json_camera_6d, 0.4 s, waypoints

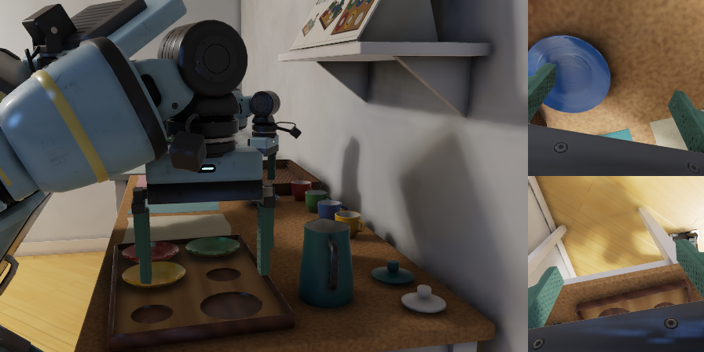R -60 93 534, 0 98 20, -98 4 -19, 110. L 2 10 1426, 0 98 19, -31 18 -93, 110. Base. Camera 378, 0 -98 -20
{"right": {"position": [-0.060, 0.093, 0.534], "rotation": [0.193, 0.193, -0.962, -0.981, 0.036, -0.190], "gripper": 0.110}, "left": {"position": [0.002, 0.010, 1.426], "rotation": [0.950, 0.063, -0.306, -0.312, 0.182, -0.932], "gripper": 0.110}, "base": [0.000, 0.000, 0.000]}

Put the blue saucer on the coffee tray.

{"right": {"position": [-0.060, 0.092, 0.534], "rotation": [0.193, 0.193, -0.962, -0.981, 0.036, -0.190], "gripper": 0.110}, "left": {"position": [0.017, 0.022, 1.482], "rotation": [0.947, 0.065, -0.314, -0.320, 0.190, -0.928], "gripper": 0.110}, "base": [0.000, 0.000, 0.000]}
